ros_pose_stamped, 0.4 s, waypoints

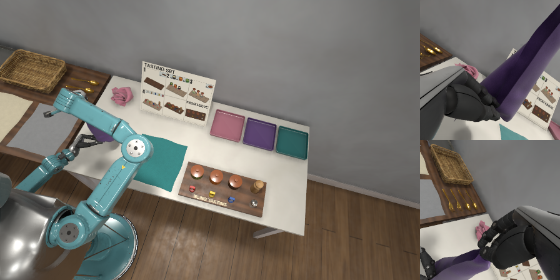R 503 -41 1192, 0 0 -100, 90 43 0, 0, tips 16 44 122, 26 53 125, 4 52 123. L 470 -42 967, 37 -90 -21, -92 -38 0, 0, tips 12 -42 125, 22 -47 125, 4 -48 126. Base. Camera 36 -581 2051, 46 0 -89, 18 -98 10
right_pose: {position: {x: 0.5029, y: -0.0408, z: 1.1925}, orientation: {x: -0.534, y: -0.846, z: 0.002, w: 0.001}}
right_gripper: {position: 0.0000}
right_thumb: {thumb_x: 0.0157, thumb_y: 0.0438, thumb_z: 0.1222}
right_index: {index_x: 0.0257, index_y: 0.0529, index_z: 0.1247}
right_middle: {middle_x: 0.0038, middle_y: 0.0523, middle_z: 0.1232}
left_pose: {position: {x: 0.4702, y: -0.0423, z: 0.9669}, orientation: {x: 0.645, y: -0.434, z: 0.524, w: 0.348}}
left_gripper: {position: 0.0000}
left_thumb: {thumb_x: 0.0119, thumb_y: -0.0417, thumb_z: 0.1254}
left_index: {index_x: 0.0216, index_y: -0.0469, index_z: 0.1245}
left_middle: {middle_x: 0.0038, middle_y: -0.0484, middle_z: 0.1259}
base: {forward: 0.0000, left: 0.0000, turn_left: 0.000}

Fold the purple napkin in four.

right_pose: {position: {x: 0.5044, y: -0.0408, z: 1.1915}, orientation: {x: -0.537, y: -0.843, z: -0.002, w: -0.001}}
right_thumb: {thumb_x: 0.0182, thumb_y: 0.0640, thumb_z: 0.1123}
right_index: {index_x: 0.0200, index_y: 0.0387, index_z: 0.1182}
right_middle: {middle_x: 0.0043, middle_y: 0.0475, middle_z: 0.1209}
left_pose: {position: {x: 0.4690, y: -0.0393, z: 0.9678}, orientation: {x: 0.648, y: -0.435, z: 0.520, w: 0.347}}
left_thumb: {thumb_x: 0.0188, thumb_y: -0.0741, thumb_z: 0.1113}
left_index: {index_x: 0.0184, index_y: -0.0293, index_z: 0.1161}
left_middle: {middle_x: 0.0049, middle_y: -0.0367, middle_z: 0.1195}
base: {forward: 0.0000, left: -0.0002, turn_left: 0.000}
